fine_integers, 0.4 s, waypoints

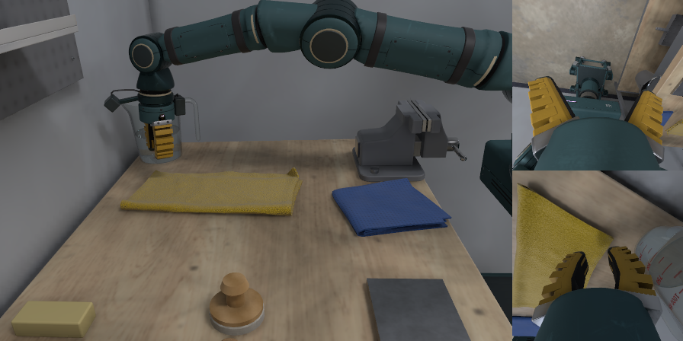R -17 -881 974, 0 -8 -100, -84 -54 4, 32. L 465 -10 1142, 0 0 -100, 0 -100 0, 87. Camera 824 -586 1301, -91 -10 -41, -9 99 -5
-1662,-88076,97445,26990,-14625,577,3161,46465,-953,114156,-31413,-2,-10,8696

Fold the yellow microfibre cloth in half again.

1050,-82990,98738,30157,-8796,-11,3574,46476,-937,114152,-31416,-1,-7,8702
